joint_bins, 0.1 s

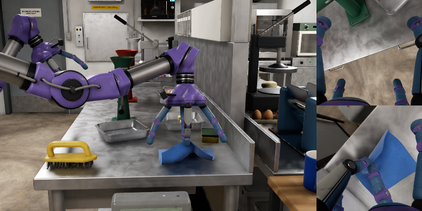R joints 57 16 47 53 -145 -6, 701 -489 959, -16 -18 -97, 64 73 -25, 0, tips 0 -9 181, 115 0 177, 0 6 182, -122 0 175. L joints 30 -11 116 72 -158 143, 629 153 1092, 46 -23 -85, -37 -93 5, 195, tips 0 110 179, 110 0 179, 0 -110 179, -110 0 179. Camera -88 -1166 1308, 68 70 -22, 71 -70 0

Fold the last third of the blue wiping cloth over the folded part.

128 128 128 128 128 128 0 128 128 128 128 128 128 128 128 128 128 128 128 128 128 128 128 128 128 255 128 128 128 128 128 128 128 128 128 128 128 128
